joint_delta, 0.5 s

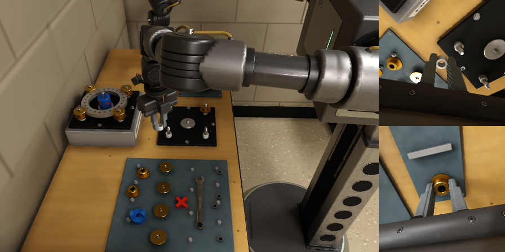R joints 91 30 -125 55 -60 19 -154, 633 -405 16, 0 0 -100, 100 8 0, 25. L joints 96 5 -110 80 -72 9 117, 558 68 84, 0 0 -100, -75 -66 0, 19. Torso joints 732. Base. Camera 399 752 727, 7 -73 -68, -100 -10 0

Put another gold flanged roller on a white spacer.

R502500500501498501500475 L512382474411522550529481 T498 B500500500
